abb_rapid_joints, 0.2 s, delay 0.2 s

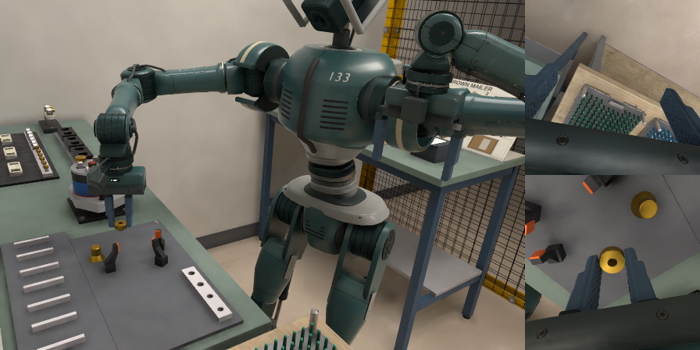R joints 81 46 -90 94 -97 84 1, 488 -225 74, 0 0 -100, 74 -67 0, 26. L joints 132 79 -94 136 -56 109 -118, 253 291 302, 0 0 -100, 0 100 0, 110. Torso joints 463. Base. Camera 934 519 536, -72 -58 -38, -64 76 6
T_ROB_R: MoveAbsJ [81.4,45.8,-90.2,94.5,-96.5,84.3,1.4], vmax, fine, tool0;
T_ROB_R: g_MoveTo 25.8;
T_ROB_L: MoveAbsJ [131.8,79.5,-93.6,136.0,-56.5,109.4,-117.7], vmax, fine, tool0;
T_ROB_L: g_MoveTo 110.0;
Set_torso [462.6];
Set_base [0.0,0.0,0.0];

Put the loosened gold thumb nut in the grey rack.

T_ROB_R: MoveAbsJ [76.4,39.3,-91.0,89.9,-100.8,80.4,27.3], vmax, fine, tool0;
T_ROB_R: g_MoveTo 0.2;
T_ROB_L: MoveAbsJ [131.7,79.5,-93.6,136.0,-56.5,109.4,-117.7], vmax, fine, tool0;
Set_base [0.0,0.1,0.0];
